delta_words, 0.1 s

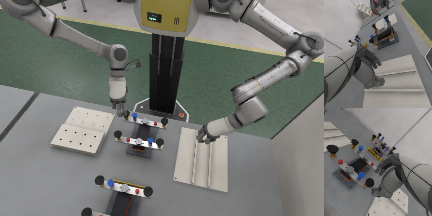R -133 688 509, 1 100 -1, 1 -1 -100, 50, tips 13 17 134, 26 83 135, 7 84 135, -11 43 71. L 240 726 387, 0 100 0, 98 0 18, 40, tips 14 -23 134, 26 -79 135, 7 -79 135, -11 -43 71. Base. Camera 860, 4 80 60, 100 -5 0

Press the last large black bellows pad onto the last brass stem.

R left 35 up 13 away 12 tipaway 0 close 1t500500500i500499500r500500500 L right 0 tipaway 0t500500500i500500500m500500500r500500500 B500500500
